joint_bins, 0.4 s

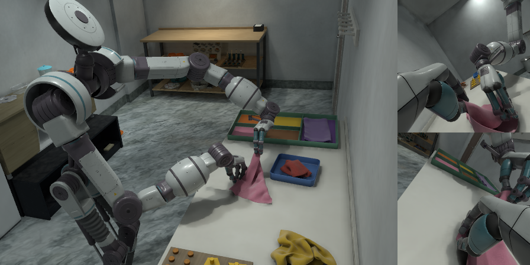R joints 39 6 -35 93 -144 68 157, 654 148 22, 6 11 -99, 49 86 12, 9, tips 22 44 153, 30 73 155, 6 73 155. L joints 98 38 -123 54 9 77 59, 756 208 144, -7 -61 -79, 9 78 -61, 0, tips 19 -54 150, 28 -68 154, 6 -67 153. Torso joints 531. Base. Camera 842 -1306 1024, -21 87 -45, 98 20 -7

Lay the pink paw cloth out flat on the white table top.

131 126 125 124 128 126 130 56 128 123 128 128 131 128 128 131 128 128 128 128 128 128 128 128 0 128 128 128 128 128 128 128 128 128 128 128 128 128
